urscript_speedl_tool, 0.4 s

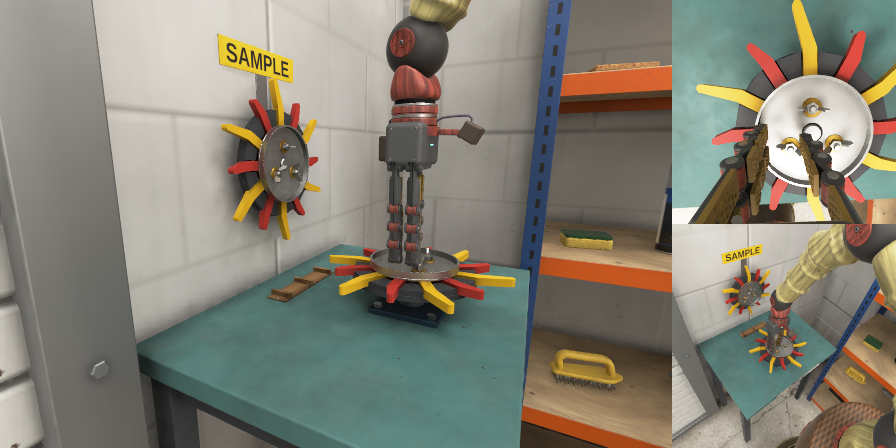R 111 146 526, 0 100 0, 49 0 87, 35. Base. Camera 260, 0 21 98, 100 0 0

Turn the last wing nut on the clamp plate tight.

speedl(in_tool([-0.070, -0.007, 0.013, 0.00, 0.00, 0.00]), a=5)
rq_move(188)
set_base([0.000, 0.000, 0.000])
